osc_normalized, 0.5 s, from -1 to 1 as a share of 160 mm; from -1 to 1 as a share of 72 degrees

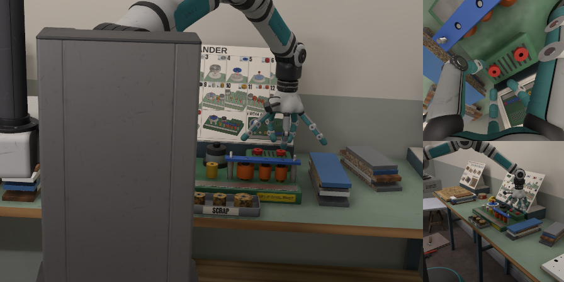R 564 -454 85, -1 0 -100, 99 -13 -1, 57, tips 0 -37 146, 113 -36 129, 22 30 147, -22 30 146, -113 -37 129. Base. Camera -1178 -19 646, 94 -12 -31, -11 -99 5

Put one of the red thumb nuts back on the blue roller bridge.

[0.002, 0.009, -0.131, 0.000, 0.000, 0.000, 0.49, 0.000, 0.060, 0.000, 0.000, 0.000, 0.000, -0.039, -0.051, -0.001, 0.039, -0.051, -0.001, 0.000, 0.000, 0.000, 0.000, 0.000, 0.000]
